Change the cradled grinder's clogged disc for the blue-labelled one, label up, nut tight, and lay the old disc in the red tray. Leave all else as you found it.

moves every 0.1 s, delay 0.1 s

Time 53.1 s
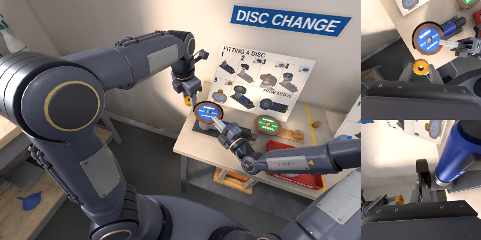C551 R537629356450500587500600500006e608567283 L510605358518598512556500417043e461532284

R500501499
hold
L500500499
hold
hold
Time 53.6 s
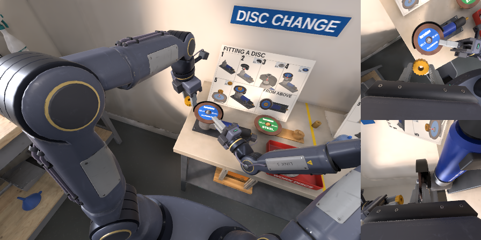C551 R537629356451499587500600501006e609568283 L510605358518598512556500417043e461532284

R500499499500500500500
hold
hold
hold
R499499499500500500524
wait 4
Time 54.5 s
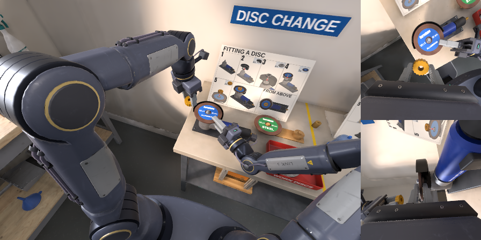C551 R537629356451499587500600500018e609568283 L510605358518598512556500417043e461532284

hold
R500500499
R502500496 L502500500500499500500
R504501492 L505502501499498501500
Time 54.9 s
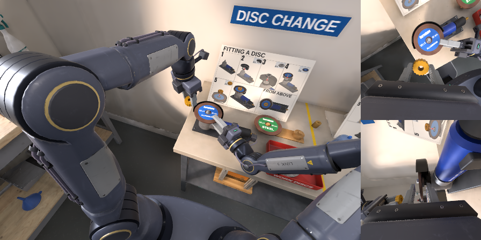C551 R537629356451499587500600501030e609568283 L510605358518598512556500417043e461532284

R508500485 L513506503497496503500
R512499478 L520510506496493505500
R517496473499499499500 L528514508495490506500
R519493470498498498500 L533516509494489507500
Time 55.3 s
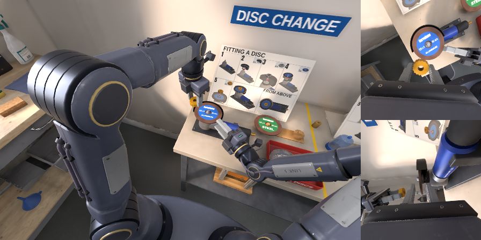C551 R540629351451499587500600500030e611566279 L516607360513599510561499421043e470534288

R522487468497496498500 L532517509494489507500
R526483466496495498540 L527516508494490507500
R524484469496495497500 L518515505496493504500
R520487474496495497500 L511516503498496502500
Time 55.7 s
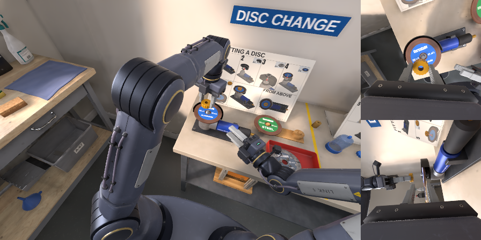C551 R549625338447504584502600496030e610555261 L528614364502600502573500432043e488542296

R513490483497496498500 L504516502
R508493489 L501516501
R503496494 L499512500
L499508499
